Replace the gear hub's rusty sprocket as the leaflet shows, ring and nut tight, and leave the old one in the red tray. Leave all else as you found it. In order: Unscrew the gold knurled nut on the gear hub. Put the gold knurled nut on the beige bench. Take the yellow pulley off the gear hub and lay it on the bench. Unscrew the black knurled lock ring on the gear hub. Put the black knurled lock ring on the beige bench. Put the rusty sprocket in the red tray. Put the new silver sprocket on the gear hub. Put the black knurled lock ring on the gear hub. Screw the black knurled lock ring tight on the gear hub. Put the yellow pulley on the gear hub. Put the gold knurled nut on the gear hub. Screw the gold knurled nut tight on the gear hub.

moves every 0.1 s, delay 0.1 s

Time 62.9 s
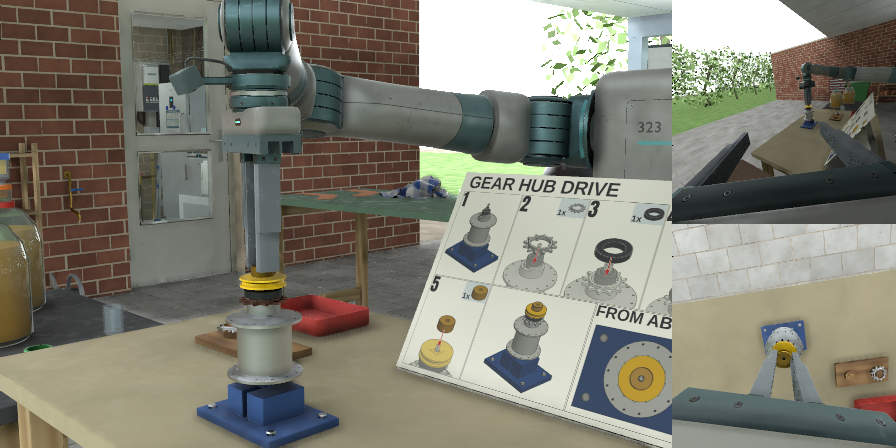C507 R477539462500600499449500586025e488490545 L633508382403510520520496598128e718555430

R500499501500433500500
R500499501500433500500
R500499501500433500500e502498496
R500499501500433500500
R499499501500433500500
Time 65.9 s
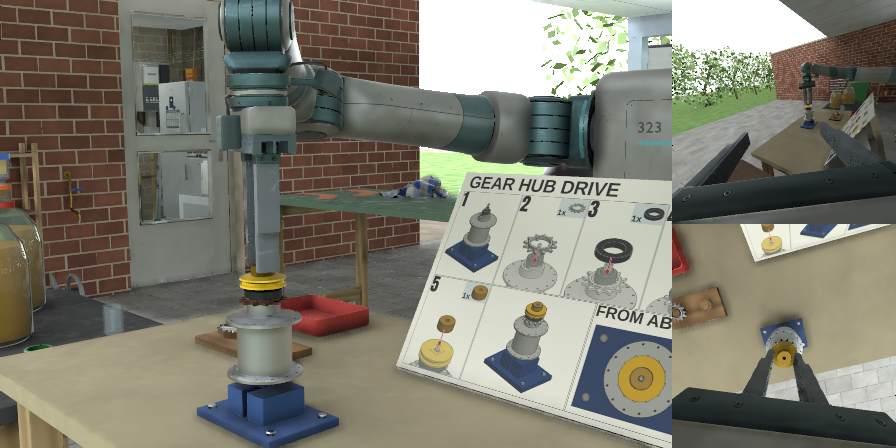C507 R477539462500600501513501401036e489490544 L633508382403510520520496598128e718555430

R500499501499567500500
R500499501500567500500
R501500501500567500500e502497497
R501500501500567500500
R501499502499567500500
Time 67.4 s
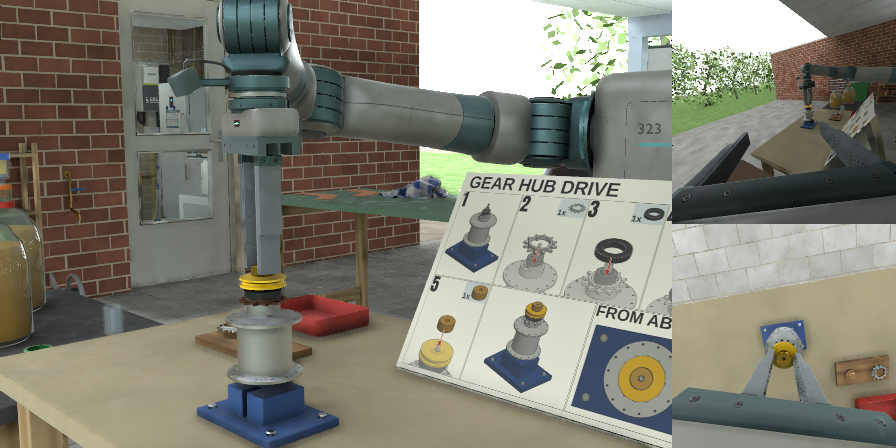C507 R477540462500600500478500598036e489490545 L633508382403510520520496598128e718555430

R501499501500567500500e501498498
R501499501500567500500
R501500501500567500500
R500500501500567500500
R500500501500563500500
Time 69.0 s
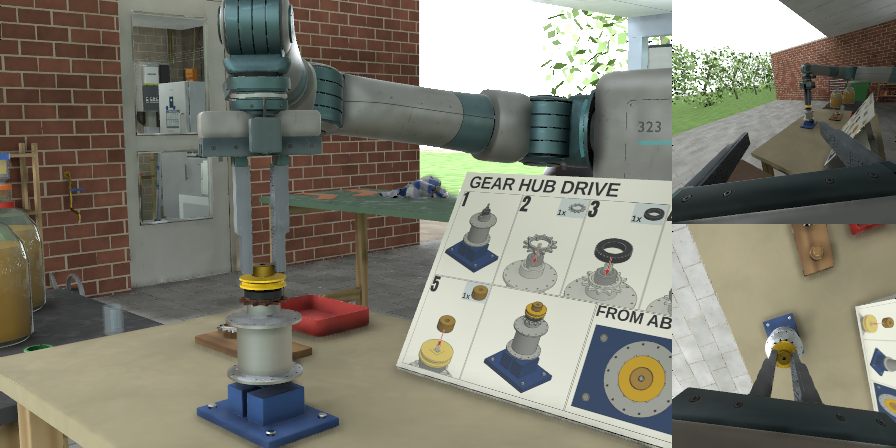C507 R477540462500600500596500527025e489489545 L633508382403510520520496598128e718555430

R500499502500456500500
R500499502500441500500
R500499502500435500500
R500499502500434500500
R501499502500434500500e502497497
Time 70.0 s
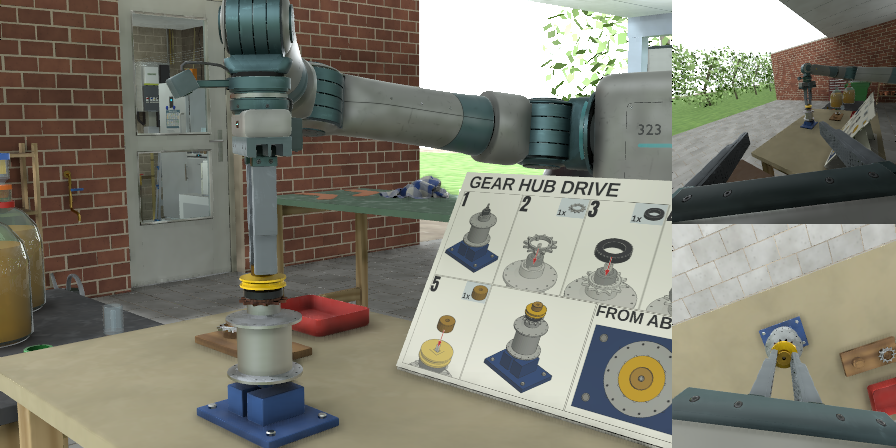C507 R477540462500600500466500594025e489489545 L633508382403510520520496598128e718556430

R500499501500433500500
R500499502500434500500
R500499502500434500500
R500499502500433500500
R500499502500433500500
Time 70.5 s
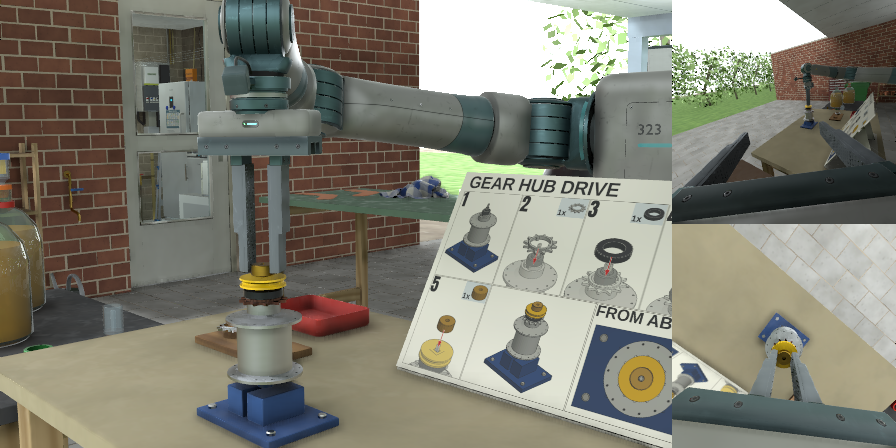C507 R477540462500600500402500521025e489490545 L633508382403510520520496598128e718556430

R500499501500433500500
R500499501500433500500
R500499501500433500500
R500499501500433500500
R500499501500434500500
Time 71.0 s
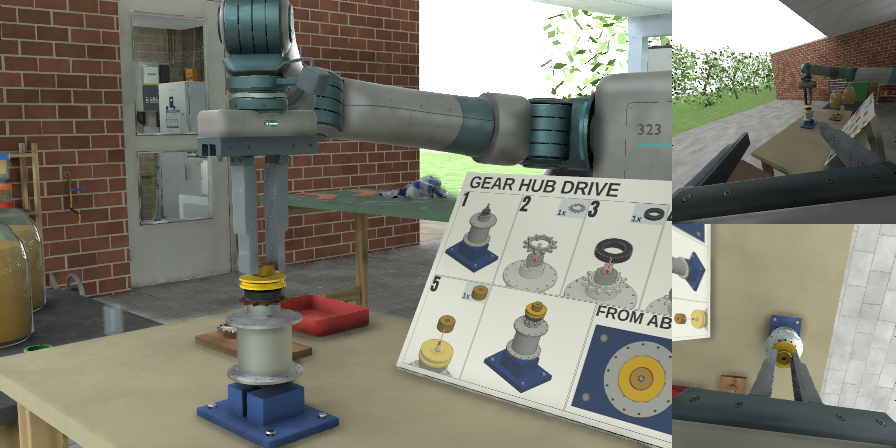C507 R477540462500600500438500421025e489491545 L633508382403510520520496598128e718556430

R500499501500434500500e501499497
R500499501500433500500
R500499501500433500500
R500499501500433500500
R500499501500434500500
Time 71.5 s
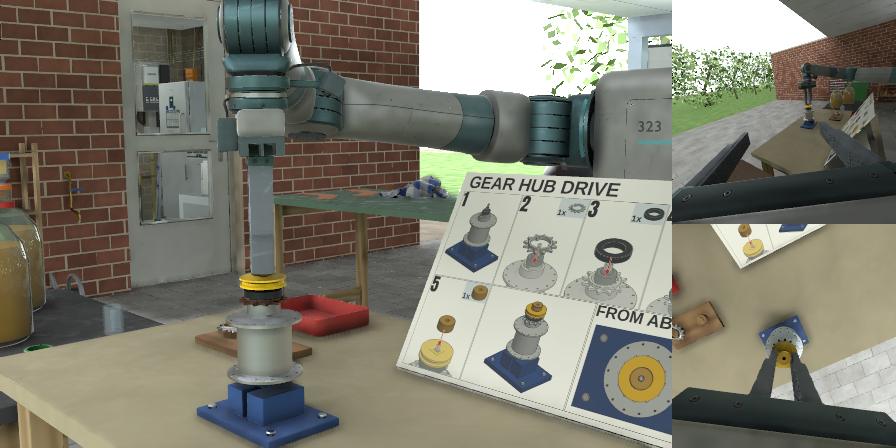C507 R477540462500600500524500403025e488491545 L633508382403510520520496598128e718555430

R500499502500433500500
R500499502500437500500
R500499502500455500500
R500499501500475500514
R500499501500491500511
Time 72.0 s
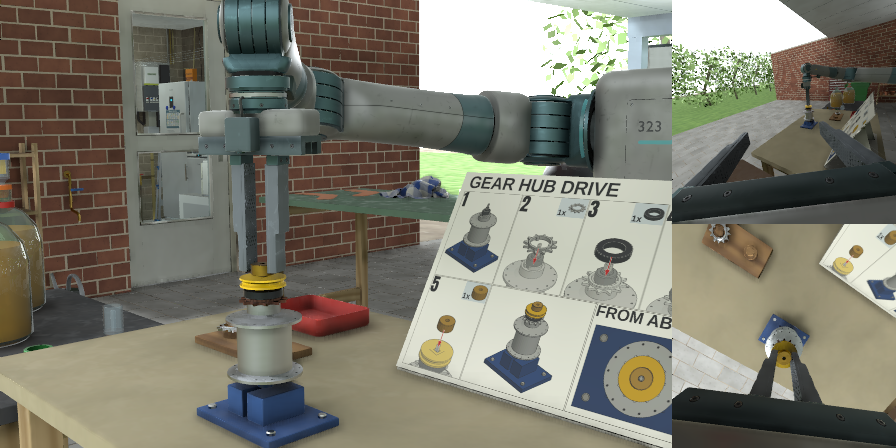C507 R477539461500600500594500466025e489491544 L633508382403510520520496598128e718555430

hold
hold
R501499501500504500500
R501499501500522500500
R501499502500544500500
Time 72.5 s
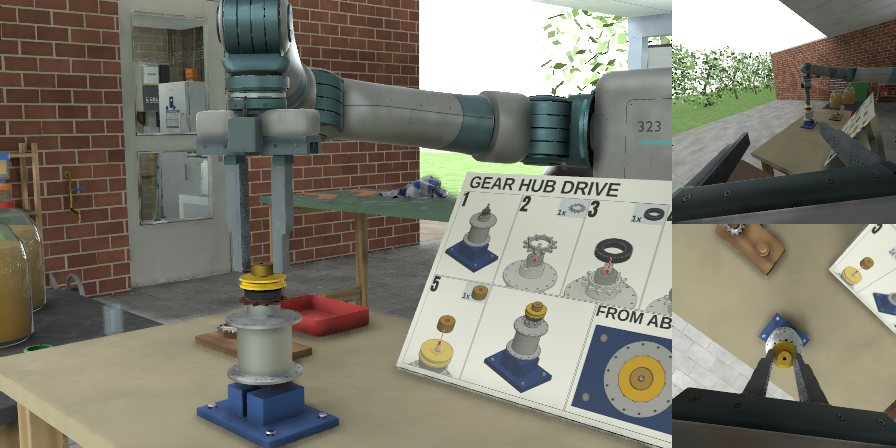C507 R477539462500600500594500467036e489491544 L633508382403510520520496598128e718555430

R500499501500559500500
R500499501500565500500e502497497
R501499501500567500500
R501499501500567500500
R501500501500567500500
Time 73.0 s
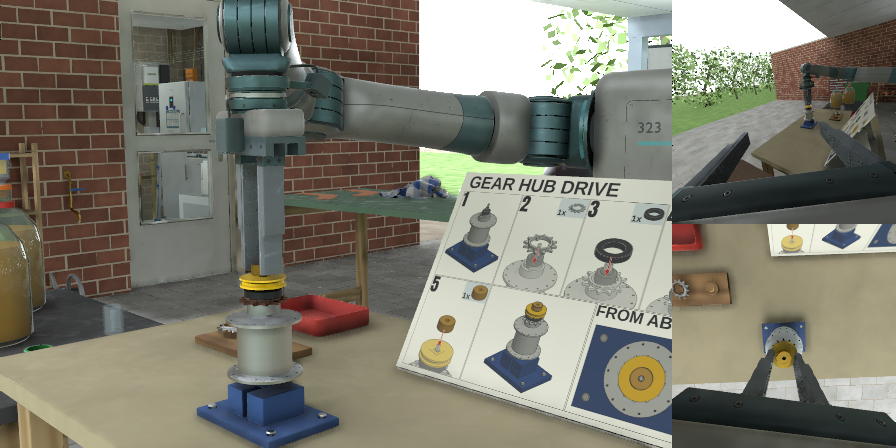C507 R477539461500600500533500406036e489490544 L633508382403510520520496598128e718555430

R501500501500567500500
R500500502500567500500
R500500502499567500500
R500499502499567500500
R500499502500567500500
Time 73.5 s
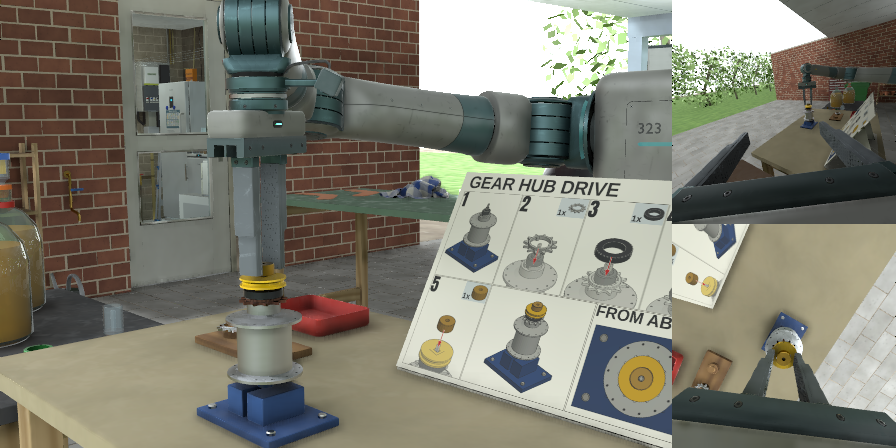C507 R477540462500600500445500416036e489490544 L633508382403510520520496598128e718555430

R500499502500567500500
R501499501500567500500
R501499501500567500500
R501499501500566500500e501498498
R500500501500566500500
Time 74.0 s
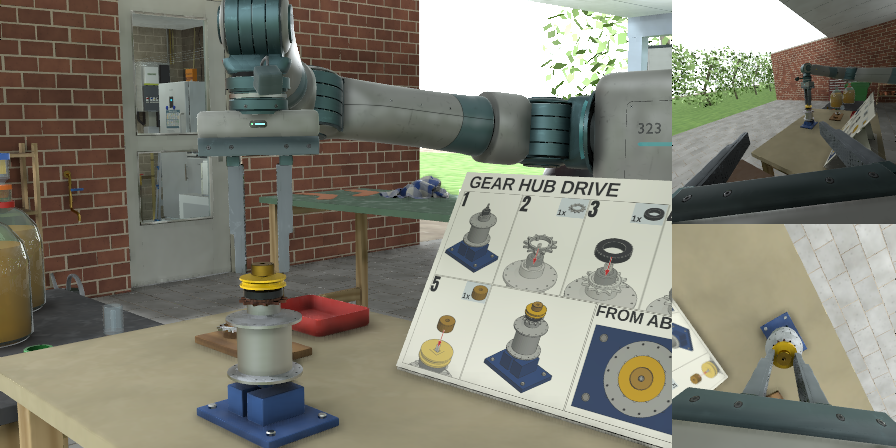C507 R477540462500600500400500503036e489491545 L633508382403510520520496598128e718555430

R500500501500567500500
R500500502500567500500
R500499502500567500500
R500499501500567500500
R500499501500567500500
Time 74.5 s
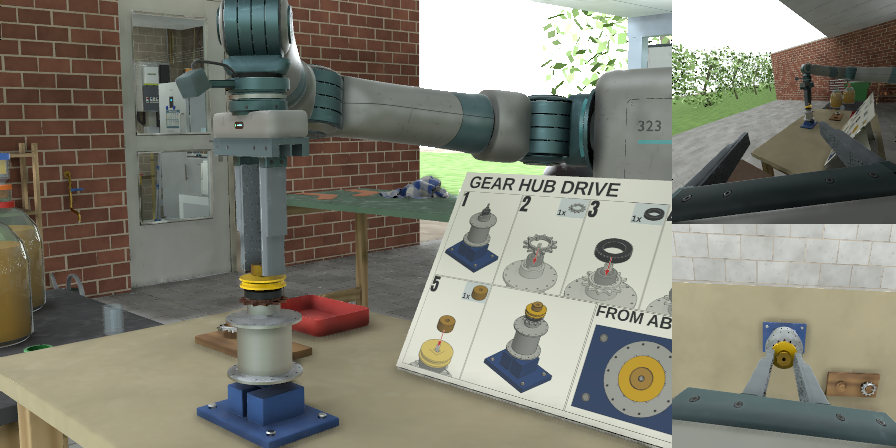C507 R477540462500600500459500591036e488490545 L633508382403510520520496598128e718555431

R501499501500567500500
R501499501500567500500e502496497
R500499501500567500500
R500498501500567500500
R500498501500567500500
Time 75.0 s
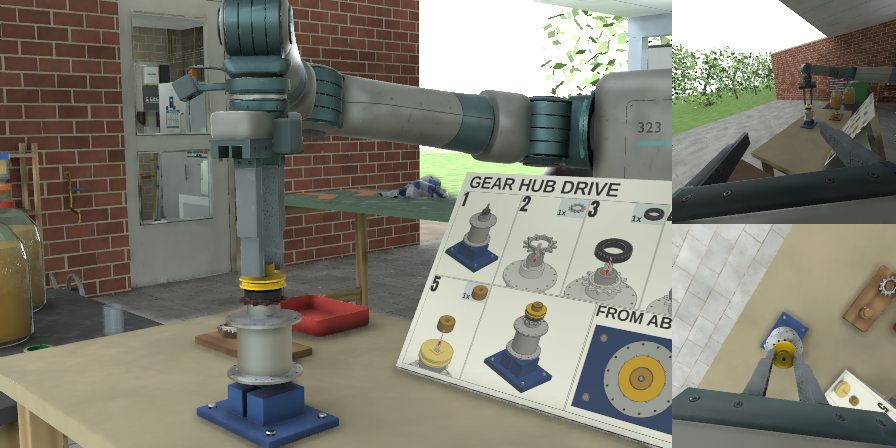C507 R477540462500600500547500588036e489489545 L633508382403510520520496598128e718555430

R501499502500563500500
R501500502500544500500
hold
R500499501500507500500
hold
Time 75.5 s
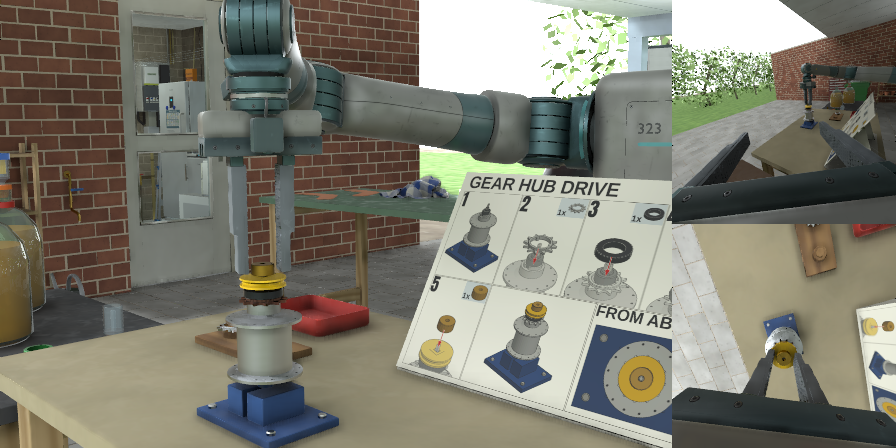C507 R477540462500600500596500528036e489489545 L633508382403510520520496598128e718555430

hold
R500499501500500500464
hold
hold
hold
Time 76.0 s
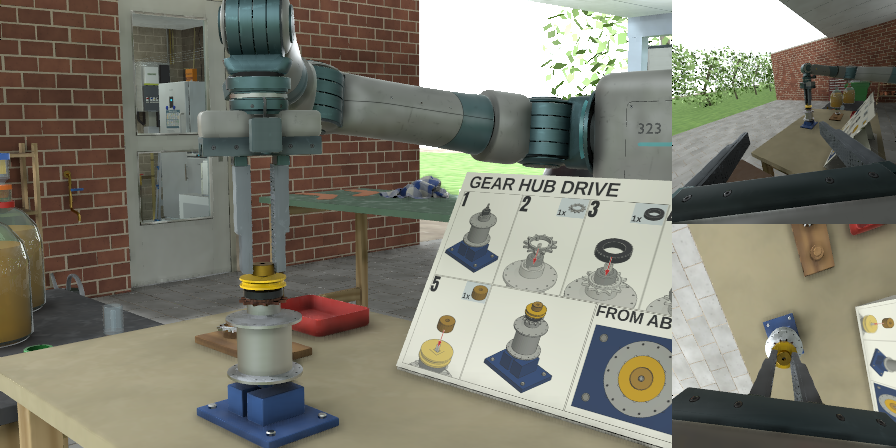C507 R477540462500600500596500527025e489489545 L633508382403510520520496598128e718555430

R500499501500496500500
R500499501500477500500
R500499501500455500500
R500499501500439500500
R501499502500433500500
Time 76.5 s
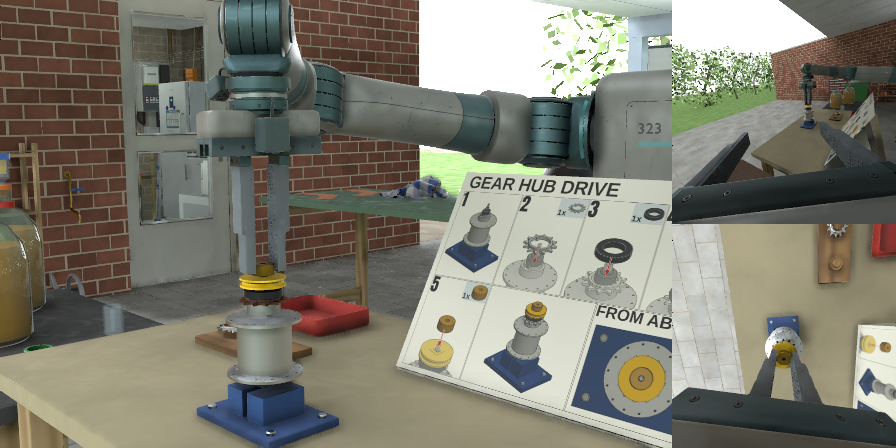C507 R477540462500600500576500565025e489489545 L633508382403510520520496598128e718555430

R500499502500432500500
R500499501500432500500
R500499502500432500500
R500499502500431500500
R500499502500431500500
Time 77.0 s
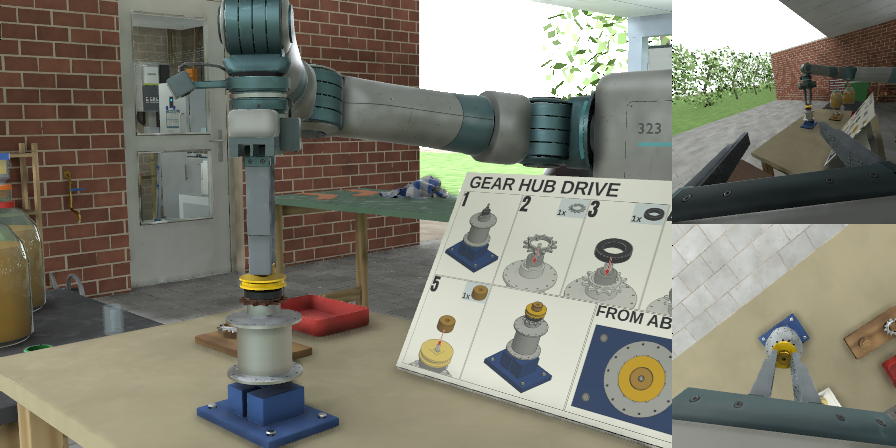C507 R477540462500600500482500598025e489490545 L633508382403510520520496598128e718555430

R500499502500431500500
R500499502500432500500
R500498502500432500500e501499497
R500499502500431500500
R500499502500431500500
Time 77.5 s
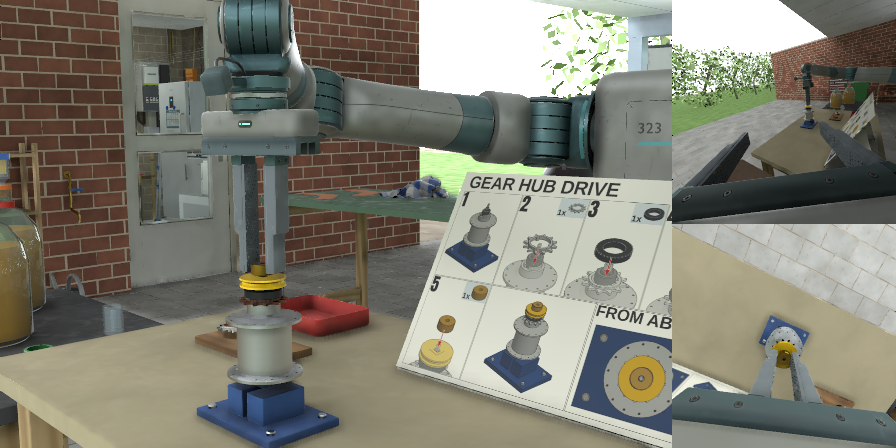C507 R477540462500600500406500534025e488490545 L633508382403510520520496598128e718555430

R500499502500431500500
R500499502500432500500
R500499502500432500500
R500498502500432500500
R500498501500431500500
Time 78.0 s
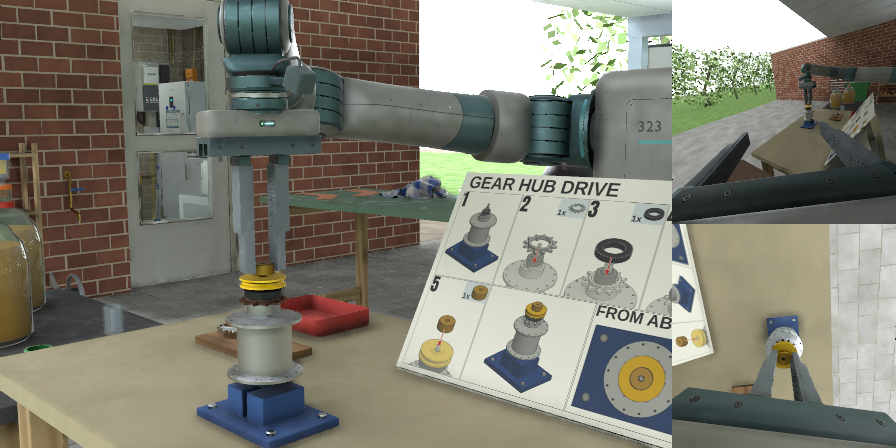C507 R477540462500600500423500436025e488491545 L633508382403510520520496598128e718555430

R500498501500431500500
R500498501500431500500
R499498501500431500500
R499498501500432500500
R500498501500432500500
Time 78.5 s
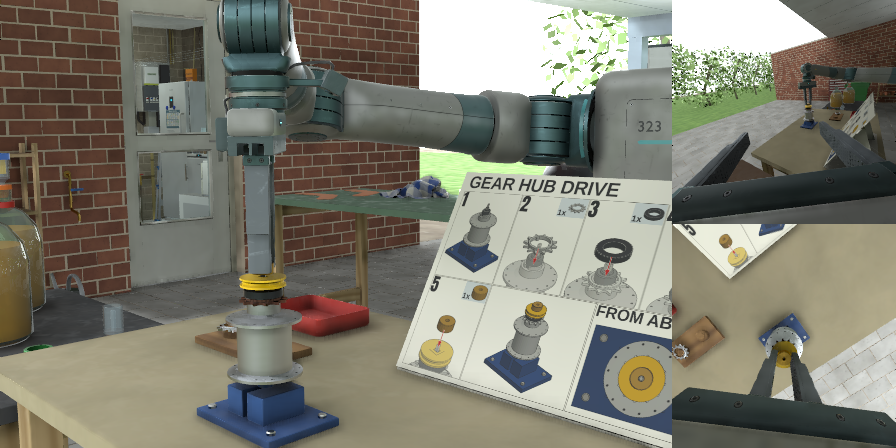C507 R477539462500600500517500401025e489491544 L633508382403510520520496598128e718555430

R500499501500432500500
R500499501500434500500
R500499501500450500500
R500499502499468500500
R500498502499485500500
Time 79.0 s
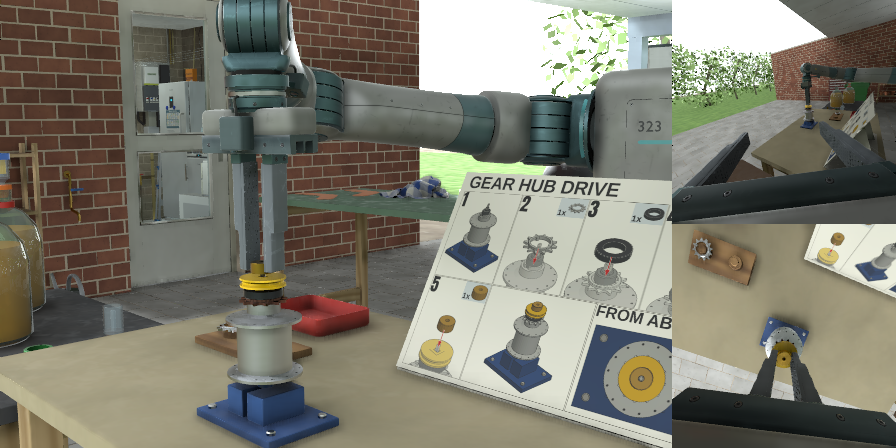C507 R477539462500600500585500447025e489491544 L633508382403510520520496598128e718555430

R500497502
R500495501
R500493501
R500492501
R501491501
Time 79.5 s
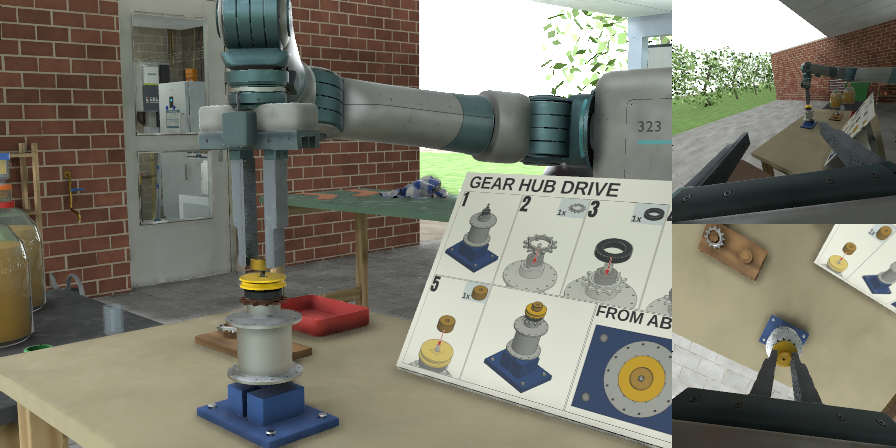C507 R477537462500600500588500452025e489490544 L633508382403510520520496598128e718555430

R501492501
R501493501
R500495501
hold
hold
